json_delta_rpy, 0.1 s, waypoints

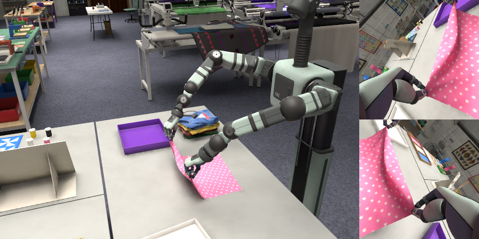R 648 -150 130, 6 0 -100, 88 47 5, 0, tips 12 36 104, 14 43 105, 5 38 52, -8 36 46. L 653 179 128, 6 0 -100, -88 46 -5, 0, tips 13 -33 104, 14 -44 104, 6 -38 53, -8 -36 47. Base. Camera 989 1164 893, -26 -86 -44, -95 30 -3

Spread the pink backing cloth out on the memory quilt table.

{"right": {"position": {"x": -22.3, "y": -0.9, "z": 8.2}, "rotation": {"roll": 0.0, "pitch": -1.8, "yaw": 0.0}, "thumb": {"thumb_x": 1.7, "thumb_y": 11.4, "thumb_z": -4.4}, "index": {"index_x": 1.5, "index_y": -11.8, "index_z": -5.3}, "middle": {"middle_x": 0.0, "middle_y": 0.0, "middle_z": -0.2}, "ring": {"ring_x": 0.0, "ring_y": 0.0, "ring_z": -0.1}}, "left": {"position": {"x": -17.6, "y": 1.2, "z": 7.9}, "rotation": {"roll": 0.0, "pitch": -0.5, "yaw": -0.1}, "thumb": {"thumb_x": 0.6, "thumb_y": -11.9, "thumb_z": -5.0}, "index": {"index_x": 1.6, "index_y": 11.0, "index_z": -5.0}, "ring": {"ring_x": 0.0, "ring_y": 0.8, "ring_z": 0.7}}, "base": {"forward": 0.1, "left": 0.2, "turn_left": 0.0}}
